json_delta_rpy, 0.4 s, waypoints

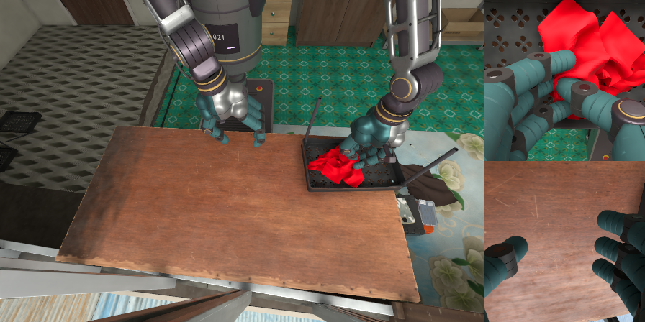R 699 125 167, -1 25 -97, -8 97 25, 89, tips 0 -64 232, 37 53 235, 0 53 235, -37 53 235. L 697 550 70, 0 0 -100, 10 -99 0, 0, tips 0 4 229, 37 1 231, 0 -22 240, -37 1 231. Camera 1143 209 803, -47 -10 -88, -10 99 -5

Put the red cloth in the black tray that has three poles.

{"right": {"position": {"x": 19.8, "y": 86.9, "z": -25.2}, "rotation": {"roll": 3.7, "pitch": -1.3, "yaw": 0.7}, "grip": 0.27, "thumb": {"thumb_x": 0.0, "thumb_y": 19.0, "thumb_z": 0.1}, "index": {"index_x": 0.0, "index_y": -19.1, "index_z": 0.1}, "middle": {"middle_x": 0.0, "middle_y": -19.1, "middle_z": 0.1}, "ring": {"ring_x": 0.0, "ring_y": -19.1, "ring_z": 0.1}}, "left": {"position": {"x": 0.0, "y": -0.1, "z": -4.1}, "rotation": {"roll": 0.3, "pitch": -0.4, "yaw": 0.0}, "grip": 0.01, "thumb": {"thumb_x": 0.0, "thumb_y": 16.0, "thumb_z": 2.6}, "index": {"index_x": 0.0, "index_y": -14.3, "index_z": 3.8}, "middle": {"middle_x": 0.0, "middle_y": 12.0, "middle_z": -7.4}, "ring": {"ring_x": 0.0, "ring_y": -14.2, "ring_z": 3.7}}}
